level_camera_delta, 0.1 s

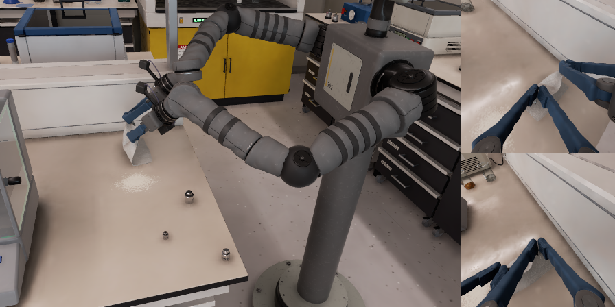R -288 550 1071, -74 67 3, 4 0 100, 1. L -254 563 981, -65 67 36, 48 0 88, 0. Camera 649, 3 53 85, 100 -6 0

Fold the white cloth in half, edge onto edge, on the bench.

R503519501500499500499 L510514503500500500499
